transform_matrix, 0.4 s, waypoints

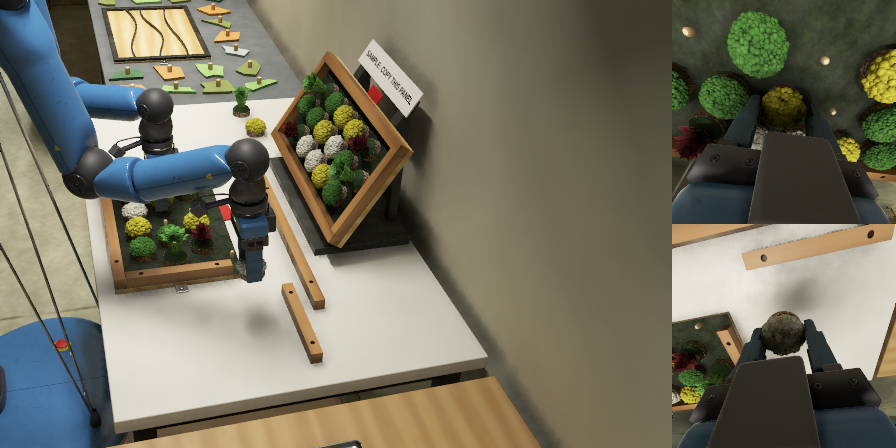R 460 -461 110, 4 -2 -100, 1 -100 2, 51. L 341 -80 39, 0 0 -100, 1 -100 0, 61. Base. Camera 172 -1651 1027, 29 78 -55, 95 -30 8
right matrix: 0.999 0.006 0.037 0.460 0.007 -1.000 -0.022 -0.461 0.037 0.022 -0.999 0.110; gripper: 0.051
left matrix: 1.000 0.006 -0.003 0.341 0.006 -1.000 -0.001 -0.080 -0.003 0.001 -1.000 0.039; gripper: 0.061
base: 0.000 0.000 0.000

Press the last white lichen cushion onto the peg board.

right matrix: 0.994 0.003 0.112 0.429 0.009 -0.999 -0.053 -0.378 0.112 0.054 -0.992 0.119; gripper: 0.040
left matrix: 1.000 0.006 0.006 0.372 0.006 -1.000 -0.009 -0.041 0.006 0.009 -1.000 0.091; gripper: 0.072
